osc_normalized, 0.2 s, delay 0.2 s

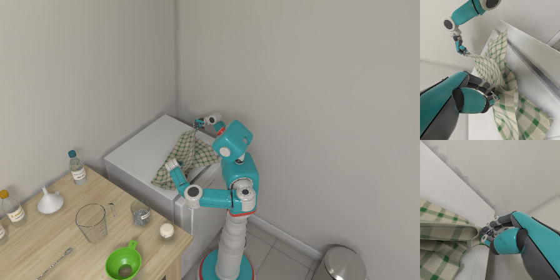R 147 -534 107, 30 -9 -95, 60 -76 26, 0, tips 11 28 80, 14 38 82, 3 39 82, -8 35 81, -18 36 72. L 290 -189 108, 11 -17 -98, 54 84 -9, 0, tips 10 -29 81, 13 -38 83, 3 -34 82, -9 -32 80, -18 -33 72. Camera 400 939 1322, -17 -73 -66, -98 18 5

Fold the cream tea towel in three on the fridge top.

[0.035, -0.019, 0.089, -0.004, -0.136, -0.177, 1.00, 0.000, 0.000, 0.000, 0.000, 0.000, 0.000, 0.000, 0.000, 0.000, 0.000, 0.000, 0.000, 0.000, 0.000, 0.000, 0.026, -0.016, 0.083, -0.070, -0.058, -0.002, 1.00, 0.000, 0.000, 0.000, 0.000, 0.000, 0.000, 0.000, 0.000, 0.000, 0.000, 0.000, 0.000, 0.000, 0.000, 0.000]
